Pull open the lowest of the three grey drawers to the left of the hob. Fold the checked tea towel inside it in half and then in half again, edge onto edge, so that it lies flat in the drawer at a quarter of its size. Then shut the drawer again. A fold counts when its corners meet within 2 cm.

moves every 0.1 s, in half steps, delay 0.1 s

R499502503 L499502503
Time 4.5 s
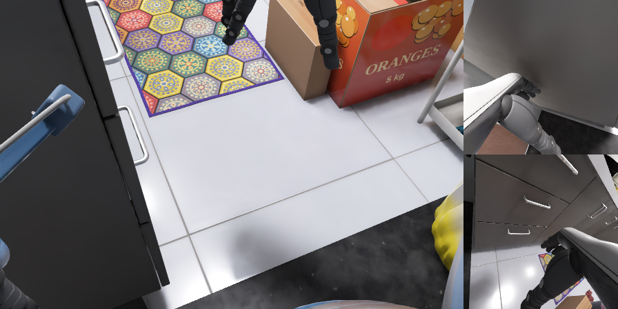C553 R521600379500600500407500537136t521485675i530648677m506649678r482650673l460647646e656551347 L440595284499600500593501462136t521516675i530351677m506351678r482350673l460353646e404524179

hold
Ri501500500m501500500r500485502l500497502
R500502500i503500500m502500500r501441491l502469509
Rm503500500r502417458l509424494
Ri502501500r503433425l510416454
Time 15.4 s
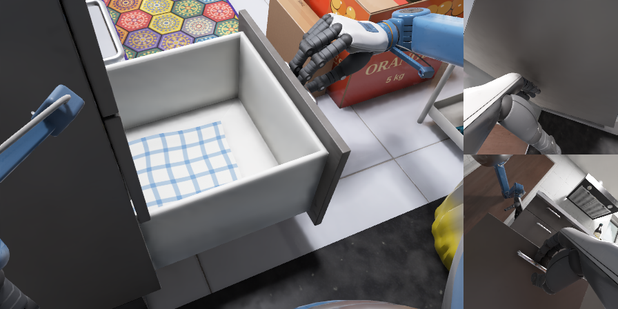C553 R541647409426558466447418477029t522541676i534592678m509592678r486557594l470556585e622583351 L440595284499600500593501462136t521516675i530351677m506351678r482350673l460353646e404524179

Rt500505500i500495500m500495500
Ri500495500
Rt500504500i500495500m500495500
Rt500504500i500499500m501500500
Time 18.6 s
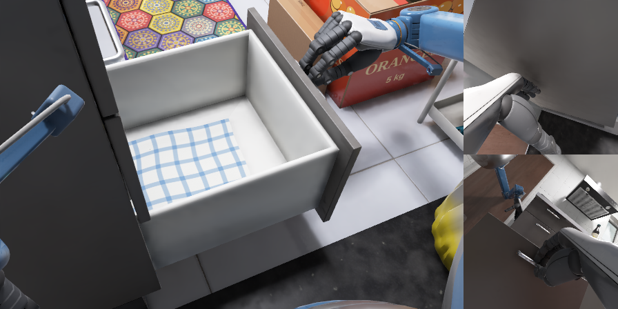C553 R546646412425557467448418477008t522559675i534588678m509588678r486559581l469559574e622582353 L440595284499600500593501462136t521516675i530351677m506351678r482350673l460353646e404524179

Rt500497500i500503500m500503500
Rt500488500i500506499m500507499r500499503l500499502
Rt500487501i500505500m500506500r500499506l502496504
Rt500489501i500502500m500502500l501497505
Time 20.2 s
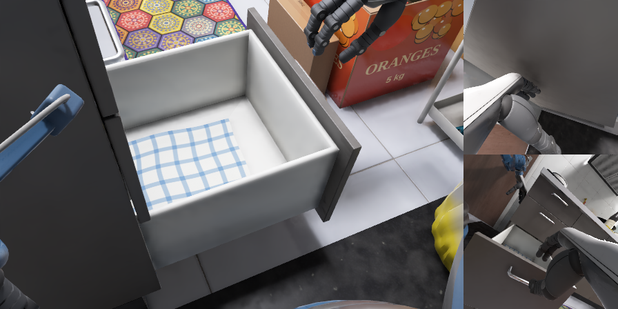C553 R551624409453587484417450475061t521526676i534607678m509608678r486557594l470555585e653560341 L440595284499600500593501462136t521516675i530351677m506351678r482350673l460353646e404524179

R457476491511512469500e511492490
R432490495509514470500e496500513
R407506499505516470500e473516534
R393522506504516473500e454524554
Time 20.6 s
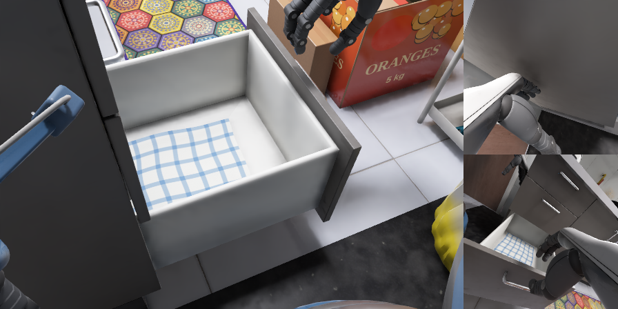C553 R541621407474596493406473480061t521525676i534607678m509608678r486557594l470555585e656556341 L440595284499600500593501462136t521516675i530351677m506351678r482350673l460353646e404524179

R389534513505516475500e447516571
R390540515506514477500
R390540515507514478500
R392540514505514479500
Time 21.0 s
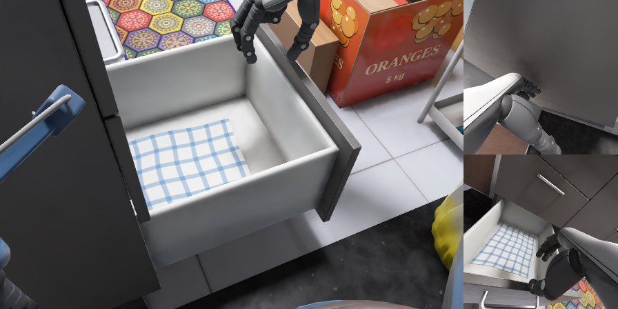C553 R520628410494600496401493490061t521525676i534607678m509608678r486557594l470555585e645558358 L440595284499600500593501462136t521516675i530351677m506351678r482350673l460353646e404524179

R396540512505512479500
R409536512506510481500
R426528509507510487500
R452518507503506494500
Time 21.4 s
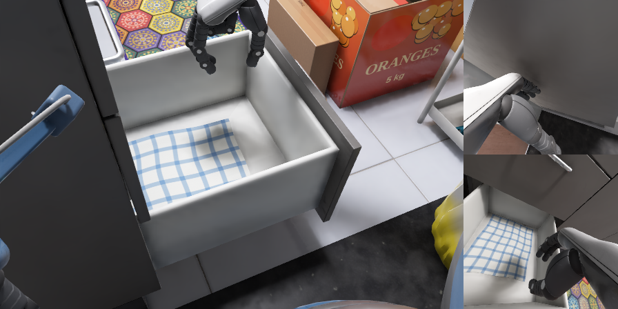C553 R501636412510599498401510499061t521525676i534607678m509608678r486557594l470555585e627559376 L440595284499600500593501462136t521516675i530351677m506351678r482350673l460353646e404524179

R474512502502504499500
R488506504503502501500
hold
hold
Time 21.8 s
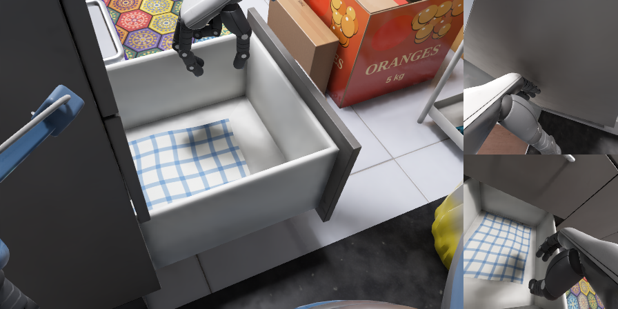C553 R496638413513599500401513502061t521525676i534607678m509608678r486557594l470555585e620561380 L440595284499600500593501462136t521516675i530351677m506351678r482350673l460353646e404524179

hold
hold
hold
R500504500
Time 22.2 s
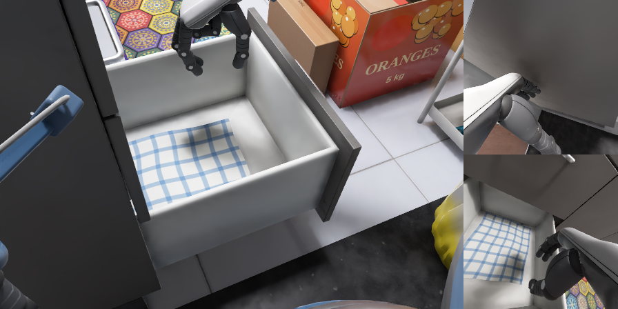C553 R496638413512599500401512502061t521525676i534607678m509608678r486557594l470555585e620561380 L440595284499600500593501462136t521516675i530351677m506351678r482350673l460353646e404524179

R501506502
hold
hold
R500502500
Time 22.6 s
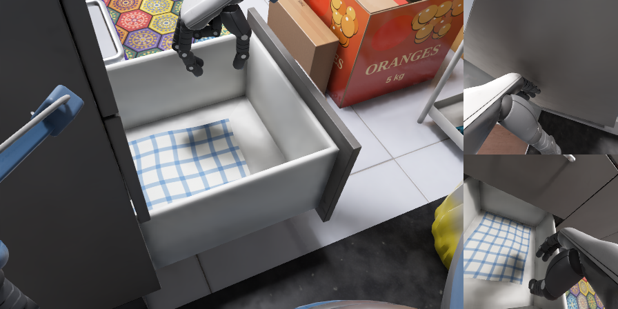C553 R496638413512599500401512502061t521525676i534607678m509608678r486557594l470555585e620561380 L440595284499600500593501462136t521516675i530351677m506351678r482350673l460353646e404524179

hold
R501506497500502500500
R500514491500508500500
R500530482501516502500
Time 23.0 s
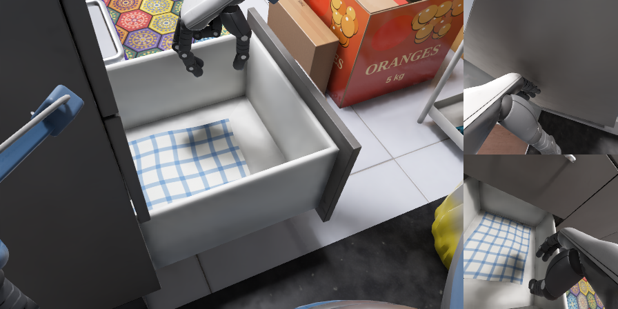C553 R496639413512599500401512503061t521525676i534607678m509608678r486557594l470555585e620561379 L440595284499600500593501462136t521516675i530351677m506351678r482350673l460353646e404524179

R501544472502524504500
R502552465502530504500e512562428
R500556462503534505500
R501560459503534505500
